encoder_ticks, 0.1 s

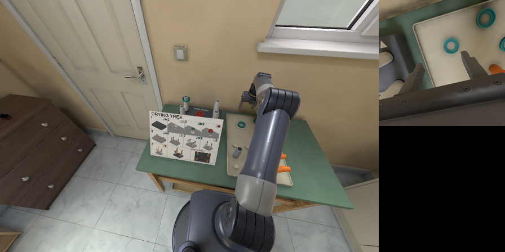R joints 10 61 40 2 70 -12, 716 -106 188, 16 1 -99, 3 -100 -1, 72. Torso joints 508. Base. Head 10 51. Camera 17 166 769, 63 11 -77, 17 -99 0
2161,2748,2499,2076,2846,1911,72,508,0,0,2048,2158,2623

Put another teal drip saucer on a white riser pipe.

2180,2786,2504,2069,2809,1903,72,508,0,0,2048,2157,2623
